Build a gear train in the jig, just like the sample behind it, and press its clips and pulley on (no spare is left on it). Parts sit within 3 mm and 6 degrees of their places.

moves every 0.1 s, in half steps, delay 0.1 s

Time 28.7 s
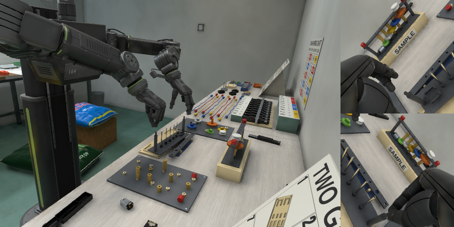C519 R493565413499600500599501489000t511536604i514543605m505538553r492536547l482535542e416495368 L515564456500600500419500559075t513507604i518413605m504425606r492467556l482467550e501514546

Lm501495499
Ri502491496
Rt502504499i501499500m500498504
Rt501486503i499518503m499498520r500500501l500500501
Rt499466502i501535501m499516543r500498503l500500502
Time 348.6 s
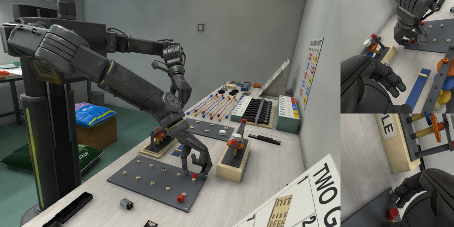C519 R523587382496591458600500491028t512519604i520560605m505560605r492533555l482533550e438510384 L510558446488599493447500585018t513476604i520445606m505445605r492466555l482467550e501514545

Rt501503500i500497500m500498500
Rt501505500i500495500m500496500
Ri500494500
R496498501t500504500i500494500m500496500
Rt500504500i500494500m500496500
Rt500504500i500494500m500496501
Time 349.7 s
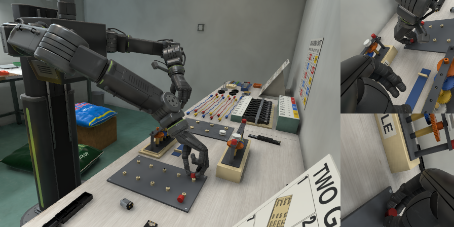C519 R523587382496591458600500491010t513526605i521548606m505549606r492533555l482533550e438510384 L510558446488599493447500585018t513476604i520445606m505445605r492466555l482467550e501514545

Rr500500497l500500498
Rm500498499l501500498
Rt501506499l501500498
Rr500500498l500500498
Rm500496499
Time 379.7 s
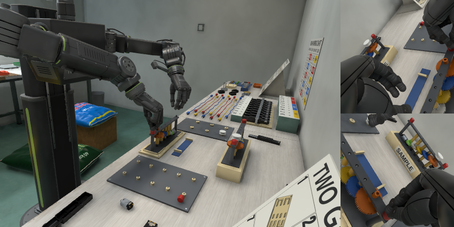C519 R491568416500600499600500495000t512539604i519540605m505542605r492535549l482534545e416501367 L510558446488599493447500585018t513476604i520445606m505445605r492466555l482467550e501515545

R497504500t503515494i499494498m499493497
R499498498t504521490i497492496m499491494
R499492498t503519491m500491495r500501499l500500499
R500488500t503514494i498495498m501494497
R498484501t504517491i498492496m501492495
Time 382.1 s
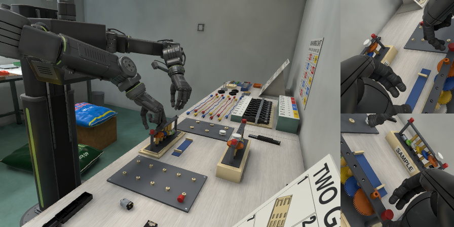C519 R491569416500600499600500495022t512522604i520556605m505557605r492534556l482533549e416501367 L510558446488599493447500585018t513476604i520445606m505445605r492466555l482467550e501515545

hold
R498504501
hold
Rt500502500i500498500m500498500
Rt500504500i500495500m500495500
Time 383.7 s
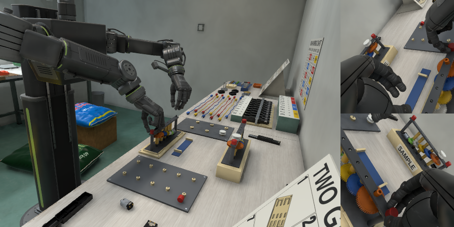C519 R491571416500600499600500495009t513527604i520548605m506549605r492534553l482533548e416502367 L510558446488599493447500585018t513476604i520445606m505445605r492466555l482467550e501515545

hold
hold
hold
Rr500501499
R498498501
R498496501
hold
R497494500
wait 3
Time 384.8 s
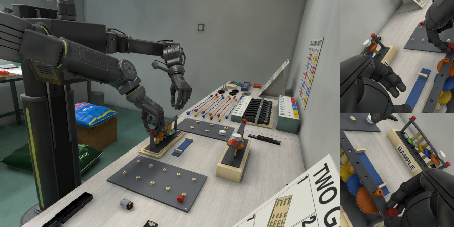C519 R491571416500600499600500495009t512527604i520548606m505549605r492534551l482533546e416502367 L510559446488599493447500585018t513476604i520445606m505445605r492466555l482467550e501515545

Rt500506499i499497499m500496499r500501499l500501499
Rt500507498i499496498
Rt500508498i499495498m500495498r500501498l500501499
Rl500500499
hold
Rl500500499
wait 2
R498498501
R498500501t500506498i499497499m500496498
Rt500502500i500499500m500499500
Rt500499500i500501500m500501500
Rt500499500i500501500m500501500
Rt500498500i500502500m500502500
Rt500498500i500503500m500503500
Rt500495500i500507500m500507500r500500501l500500501
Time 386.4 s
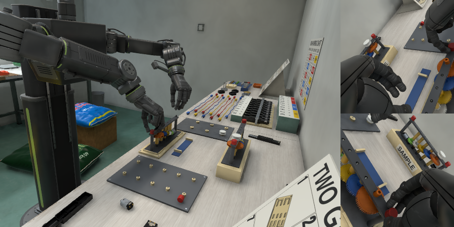C519 R491571416500600499600500495012t512525605i521549605m505551606r492536549l482534544e416502367 L510558446488599493447500585018t513476604i520445606m505445605r492466555l482467550e501515545

Rt500493500i500510500m500509500
Rt500495500r500500502l501498503
Ri499504500r500498503l501498503
Rm500501499r500498503
Rr500499503
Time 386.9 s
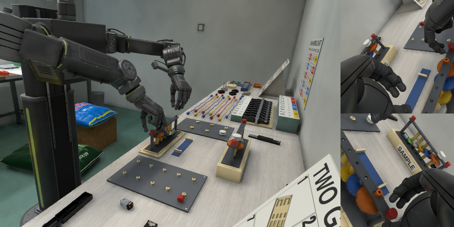C519 R491571416500600499600500495028t512519605i521559605m505560606r492535551l482533547e416502367 L510558446488599493447500585018t513476604i520445606m505445605r492466555l482467550e501515545

Rr500499502l500500502
Rr500500502
hold
Rl500500501
Rr500500501
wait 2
R498494501 L500498503
R498488501 L500498507
R497476500 L504498512
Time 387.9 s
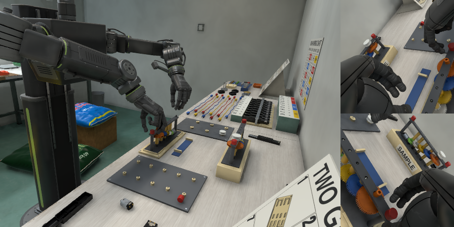C519 R491571416500600499600500495029t512518605i520559605m505560605r492533555l482532550e416502367 L510558446488599493447500585018t513476604i520445606m505445605r492466555l482467550e501515545

R499464498 L507498520
R500454493503502500500 L511500529
R504452485503504500500 L516500538
R510462463506508498500 L519500546
R518480440509512498500 L522498551
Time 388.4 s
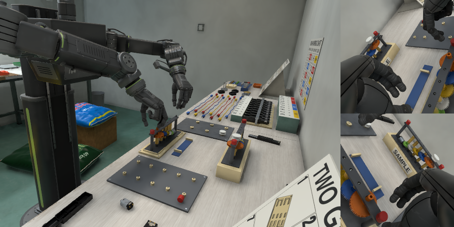C519 R491564415500600500600500494029t512519605i520559605m505560605r492533555l482532550e414499366 L511558450488599493447500585018t513476604i520445606m505445605r492466555l482467550e500515548

R523494416512516499500 L525500554
R526502404513518498500e471506487 L526500555
R529506397515518497500e475508489 L527500557
R530508396514520495500 L527498560
R530508396514520495500 L527496560
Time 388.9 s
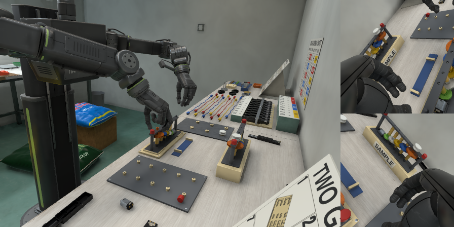C519 R496563401501600508599500485029t512519605i520559605m505560605r492533555l482532550e409499364 L516559460488599493447500585018t513476604i520445606m505445605r492466555l482467550e497515558

R530510399514520495500 L527496557
R528512400512520496500 L527496557
R528514400513518498500 L527498557
R528520403512518496500 L527498557
R528530407514516495500 L525500558
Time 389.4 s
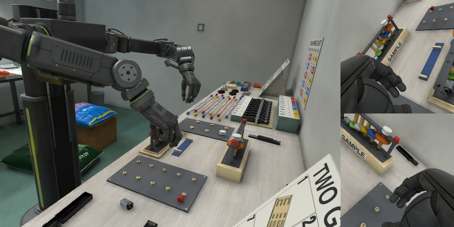C519 R502565381504599517596500472029t512519605i520559605m505560605r492533555l482532550e407502363 L522558471489599493447500585018t513476604i520445606m505445605r492466555l482467550e493514566

R528540410511514495500 L524500557e480492534
R526550414511514495500 L523500558
R524552421511512495500 L523498555
R521550427509510496500 L521498552
R518542440506508495500 L518496544
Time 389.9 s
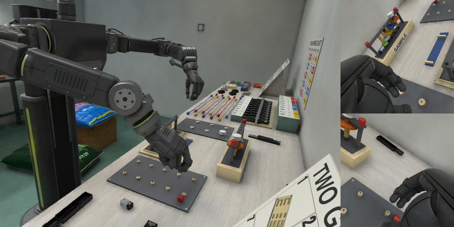C519 R508572364509597525593501463029t512519605i520559605m505560605r492533555l482532550e410509364 L527558482488599493447500585018t513476604i520445606m505445605r492466555l482467550e489513573

R514534452505506496500 L514496537
R510524466505506496500 L510498527
R506516478 L505498521
hold
hold
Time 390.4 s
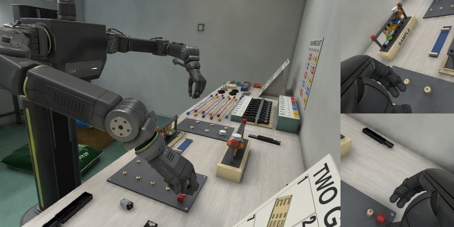C519 R511579355512595529591501460029t512519605i520559605m505560605r492533555l482532550e414516366 L530558489488599493447500585018t513476604i520445606m505445605r492466555l482467550e486513577

R499500498
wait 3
Ri500501500
Rt501497500i500505501m500496498
Rt500489501i498514502m499486489
Rt500478500i496523500m499477473
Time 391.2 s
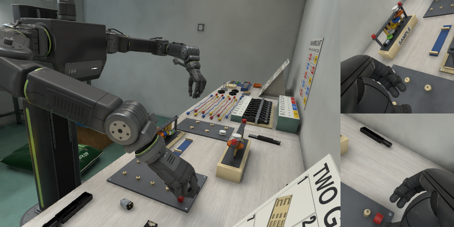C519 R512579354512595529591501459029t512518605i520561606m505559605r492533555l482532550e415517366 L530558489488599493447500585018t513476604i520445606m505445605r492466555l482467550e486513578

Rt500475498i496523497m500481465
Rt501481498i495516497m501491473
Rm501499484
Rt500496499
hold
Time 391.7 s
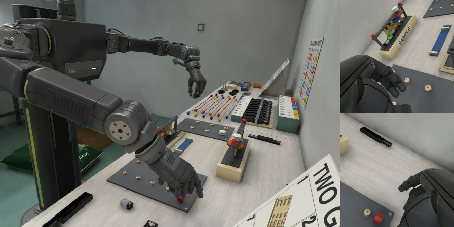C519 R512579354512595529591501459059t513490603i514589604m505536566r492533555l482532550e415517366 L530558489488599493447500585018t513476604i520445606m505445605r492466555l482467550e486513578

Rm500500499
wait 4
Rt500504501i499496501
R498502504t500512502i499488502
R498506504499500498500t500516501i499483501
R499510506t500514500i500486500
R499512506t500510500i500489500
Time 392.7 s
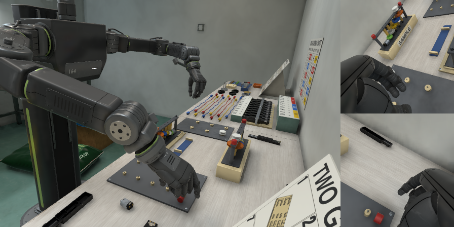C519 R512580354512595529591501459045t513500605i512578605m505537563r492533555l482532550e415517366 L530558489488599493447500585018t513476604i520445606m505445605r492466555l482467550e486513578

R499512506t500511500i500488500
R499514506t500508500i500489500
R499514506t500508500i500495500
R499514506t500503500i500496500
R499514506t500503500i500498500
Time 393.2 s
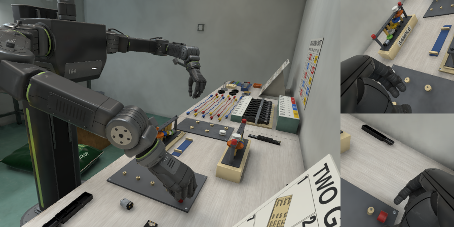C519 R512583355513595528591500459022t513515605i512561605m505536563r492533555l482532550e415518367 L530558489488599493447500585018t513476604i520445606m505445605r492466555l482467550e486513578

R499514506t500501500i500499500
R499514506t500505499i501495499m500500499r500500499
R499512506t500502500i500499500m500501500r499500500
R499512506t500503500i500497500m500500499
R499512506t500506499i500494499m500500498r500501498l500501498
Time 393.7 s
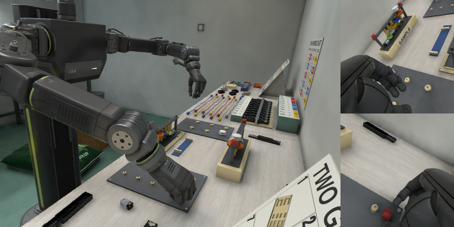C519 R512586356513595528591500459015t513519604i513558605m505536562r492533555l482532550e416520368 L530558489488599493447500585018t513476604i520445606m505445605r492466555l482467550e486513578

R499510506t499500500i500501500m500500501r500500501l500501500
R501508504t500499500m500500501r500500501l500500501
R500508503
hold
hold
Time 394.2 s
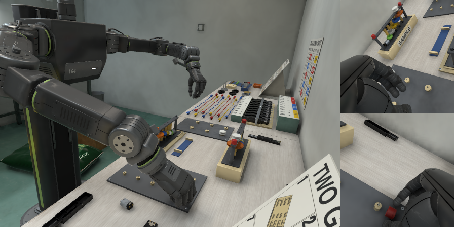C519 R513588357513595528591500459015t513520604i513558605m505537562r491534556l482533550e417521368 L530558489488599493447500585018t513476604i520445606m505445605r492466555l482467550e486513578

hold
R497500502
Rt500499500
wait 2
Rt500504500i500496500
hold
Ri500496500
Rt500504500i500496500
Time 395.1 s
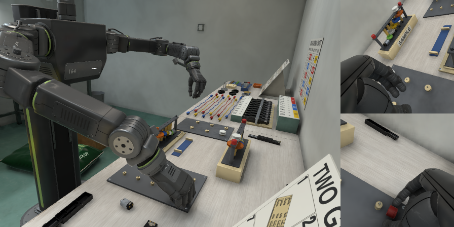C519 R513588357513595528591500459012t513522604i513556605m505537562r491534556l482533550e417521368 L530558489488599493447500585018t513476604i520445606m505445605r492466555l482467550e486513578

Ri500496500
Rt499503500i500496500
Rt499504500i500495500
Ri500495500
Rt499501500i500498500
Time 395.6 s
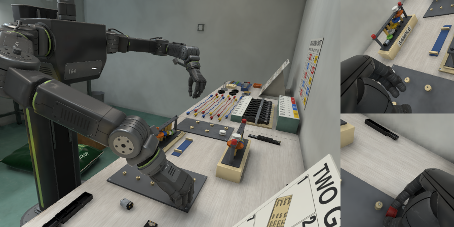C519 R513588357513595528591500459006t513526604i513551606m505537562r491534556l482533550e417521368 L530558489488599493447500585018t513476604i520445606m505445605r492466555l482467550e486513577

Rt500505499i501494498m500500499r500500499l500500499
Rt500507498i501493497m500500497r500500497l501500498
Rt500509497i501491497
Rm500500497l501500498
R498498501m500500497r500500498l500500498
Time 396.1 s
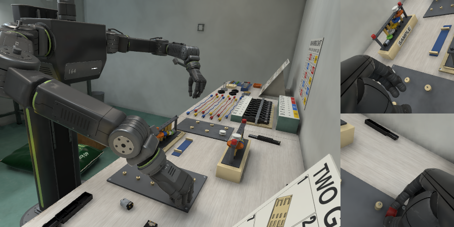C519 R513588357513595528591500459004t513526605i513550605m505537560r491534553l482533549e417521368 L530558489488599493447500585018t513476604i520445606m505445605r492466555l482467550e486513577

R498494501r500500498l500500498
R498488501
R499480498t501506499i501494498m500500498r500501498l500501498
R498480501t501505499i501495499l500501499
R498484501m500500499
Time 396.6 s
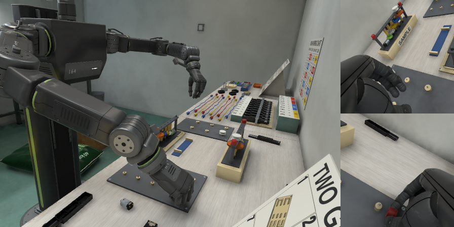C519 R513587357513595528591500459004t512527604i513550605m505537557r492534551l482533546e416521368 L530558489488599493447500585018t513476604i520445606m505445605r492466555l482467550e486513578

Rm500500501r500501500
hold
hold
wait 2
R498498501498500501500
R500496503494500502500
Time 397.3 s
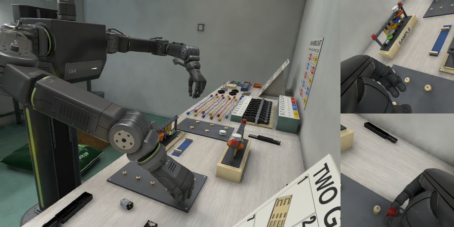C519 R513586357513595528591500459005t513526604i513550606m505537557r492535550l482534545e416520368 L530558489488599493447500585018t513476604i520445606m505445605r492466555l482467550e486513578

R500496507491500504500
R501494512485500506500
R501492519478500511500e523462508
R503490520471500514500
R502488523465500516500
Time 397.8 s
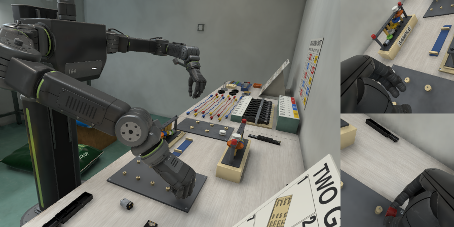C519 R513585358509598520591500459005t513526604i513550606m505537557r492535550l482534545e418517368 L530558489488599493447500585018t513476604i520445606m505445605r492466555l482467550e486513578

R503486525461500518500
R503486525459500518500
R505488526459500518500
R505492526459500518500
R505498526457500519500
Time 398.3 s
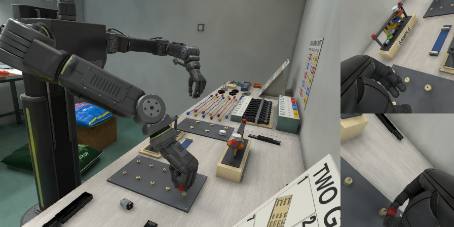C519 R514583362497600495591500459005t513526604i513550606m505537557r492535550l482534545e424508371 L530558489488599493447500585018t513476604i520445606m505445605r492466555l482467550e486513578

R505502526457500519500
R505502526457500519500e547508537
R506502525457500519500
R507504527457500519500t502505499l500500501
R506504525457500519500
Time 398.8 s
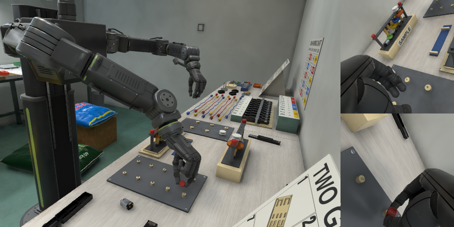C519 R515583366485593467591500459005t513526604i513550606m505537557r492535550l482534545e432507378 L530558489488599493447500585018t513476604i520445606m505445605r492466555l482467550e486513578

R506506525459500518500
R505508524461500518500
R504512519463500517500
R502514513468500514500
R500516507474500512500e524534537
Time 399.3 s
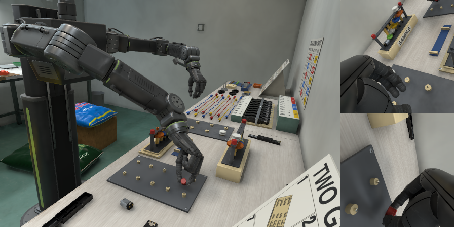C519 R516585370475579444591500459005t514527605i513550606m505537557r492535550l482534546e441509388 L530558490488599493447500585018t513476604i520445606m505445605r492466555l482467550e486512578

R498514504482500509500e516534525
R498510504486500505500e509530516
hold
R497502500
hold
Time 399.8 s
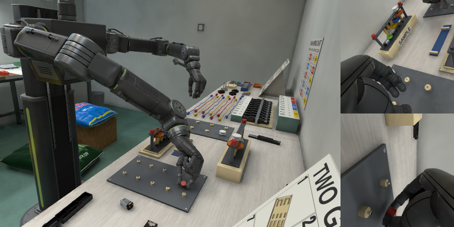C519 R516587370471571436591500459005t514527605i513550606m505537557r492535550l482534546e444514392 L530558490488599493447500585018t513476604i520445606m505445605r492466555l482467550e486513578

Rt499505499
hold
hold
hold
hold
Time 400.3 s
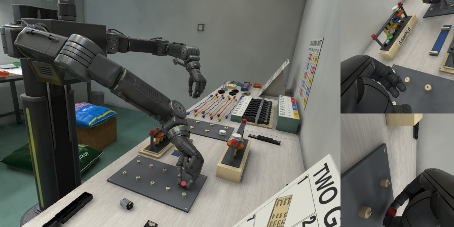C519 R516587370471571436591500459005t513527605i513550606m505537557r492535550l482534546e444515392 L530558490488599493447500585018t513476604i520445606m505445605r492466555l482467550e486513578

hold
R496498498
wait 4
R497500500
R497502500
R497504500
R497504500
R497504500
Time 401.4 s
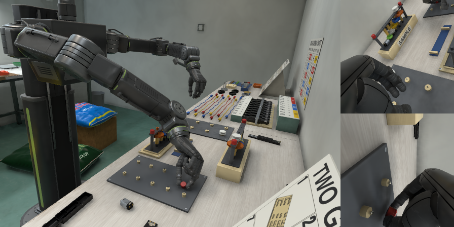C519 R516587370471571436591500459005t513527605i513550606m505537557r492535550l482534546e444515392 L530558490488599493447500585018t513476604i520445606m505445605r492466555l482467550e486513578

hold
R497502500
R497502500
hold
hold
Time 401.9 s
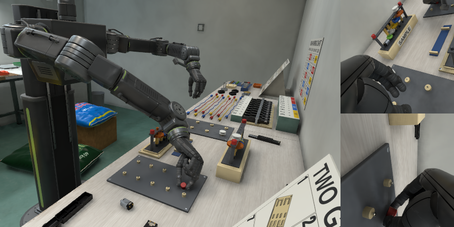C519 R516588370471571436591500459005t513527605i513550606m505537557r492535550l482534546e445515393 L530558490488599493447500585018t513476604i520445606m505445605r492466555l482467550e486513578

hold
Rt500503499i500497499
Rt501500500i500499500
Rt500499500i500501500
Rt500498500i500502500
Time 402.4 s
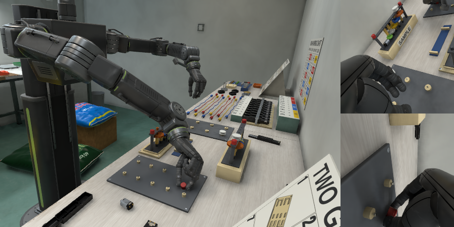C519 R516588370471571436591500459006t513526605i513551606m505537557r492535550l482534546e445515393 L530558490488599493447500585018t513476604i520445606m505445605r492466555l482467550e486513578

Rt500498500i500502500
Rt500497500i500503500
Rt500492500i500509500m500500502r500500502l500500501
Rt500494500r500499503l500499502
Rr500498503l501499502
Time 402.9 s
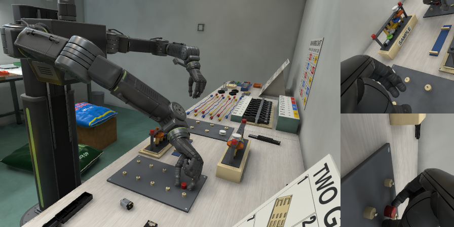C519 R516588370471571436591500459015t513520605i513557606m505537558r492535551l482534547e445515393 L530558490488599493447500585018t513476604i520445606m505445605r492466555l482467550e486513578

Rm500500503r500499503l501499502
Rm500500503
Rm500500503l500500501
Rr500500501l500500501
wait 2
R497498500503498500500
R496494498506498498500
R496488498514496495500
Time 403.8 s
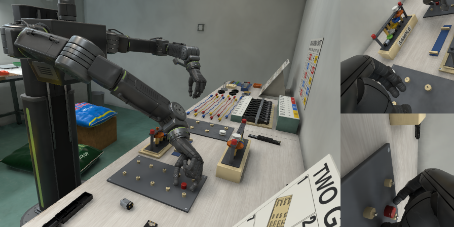C519 R516588370471571436591500459019t513518605i513561606m505537562r492534555l482532550e445515393 L530558490488599493447500585018t513476604i520445606m505445605r492466555l482467550e486513578

R495484496518496491500
R495480496526494488500
R496478498532494486500
R495482496539492486500
R495484496541492485500
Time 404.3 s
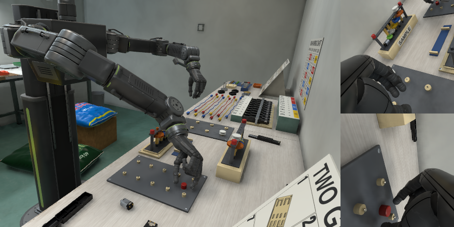C519 R516586370477580444592500462019t513518605i513561606m505537562r492534555l482532550e440512387 L530558490488599493447500585018t513476604i520445606m505445605r492466555l482467550e486513578

R494486495542492486500
R495488496541492485500
R495488494542492486500
R495488496543492484500
R494488495543492484500
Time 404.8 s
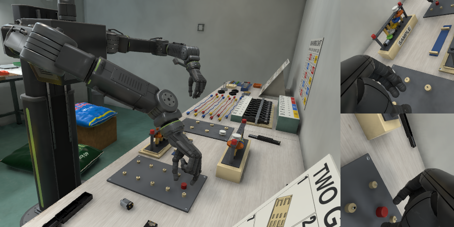C519 R516584370487593467594502467019t513518605i513561606m505537562r492534555l482532550e432509378 L530558490488599493447500585018t513476604i520445606m505445605r492466555l482467550e486513578

R495488496541492485500
R496488495538492487500
R496490495533494488500
R496492495525496489500
R496496498517496493500
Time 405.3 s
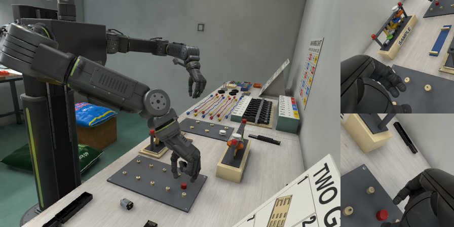C519 R516583370496600492596501472019t513518605i513561606m505537562r492534555l482532550e425510372 L530558489488599493447500585018t513476604i520445606m505445605r492466555l482467550e486513578

hold
hold
hold
hold
hold
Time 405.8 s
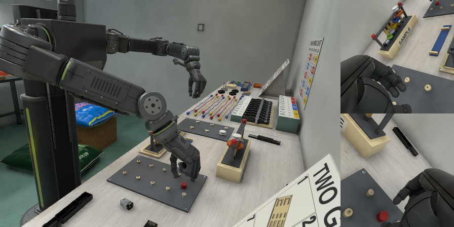C519 R516582370500600499597500474019t513518605i513561606m505537562r492534555l482532550e423511371 L530558489488599493447500585018t513476604i520445606m505445605r492466555l482467550e486513578

Ri500501500m500500501
Rt499494501i500508501m499500510
Rt499484501i503518501m498511528
Rt500476499i505521499m499537539
Rt500478497i505519497m500549531
Ri504511497m501538514
Rm502521502
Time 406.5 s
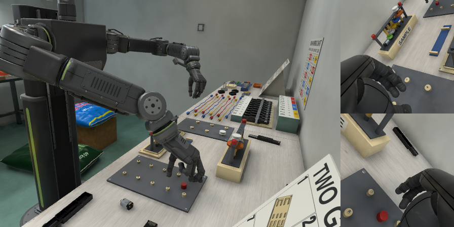C519 R515582370500600499597500474067t512496605i517583606m504567603r492534555l482532550e423511371 L530558489488599493447500585018t513476604i520445606m505445605r492466555l482467550e486513578

Rm501509500
hold
hold
hold
Rt500509501i500493501m500497499
R497502500502500499500t500515501i500487501m500491499
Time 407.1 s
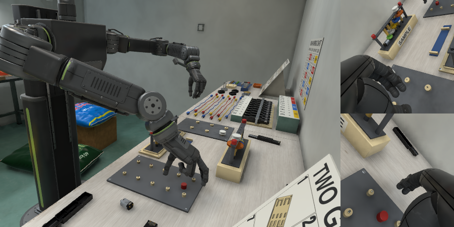C519 R515582370500600499597500474081t512490603i520588604m505589606r492534555l482532550e423511371 L530558489488599493447500585018t513476604i520445606m505445605r492466555l482467550e486513578

R497506500t500517502i500485501m500489500
R497510500t500515501i500487500m500487500
R497510500t500512500i500488500m500488500
R498510501t500509500i500488500m500488500
R498510501t500509500i500489500m500488500
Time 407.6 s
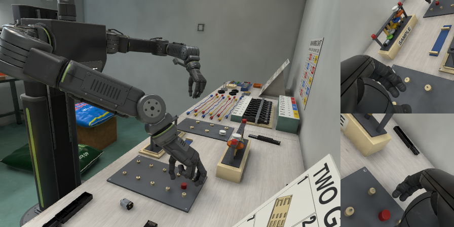C519 R515584370500600500597500474045t512512605i520567605m505572605r492534555l482532550e423512371 L530558489488599493447500585018t513476604i520445606m505445605r492466555l482467550e486513578

R498510501t500508500i500495500m500488500
R498512501t500503500i500496500m500495500
R496510501t501503500m500495500
R496510501t501503499i500497499m500499499
R496510501t501507498i500496499m500497499r500500498l500500498
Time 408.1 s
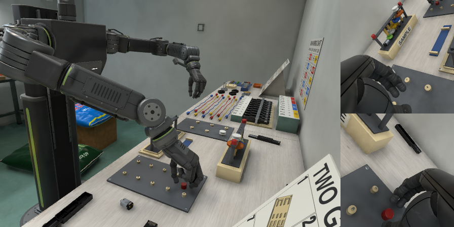C519 R515586370500600500597500474026t512520605i520558605m505559605r492534555l482532550e423513371 L530558489488599493447500585018t513476604i520445606m505445605r492466555l482467550e486513578

R496510501t500502500i500499500m500499500r500501500l500501500
Rt500504499i500498500m500498500r500500499l500501499
R498506501t500504500m500497500r500500498l500501498
Rt500497501i500502501m500500501r500500501l500500501
R498502501l500500501
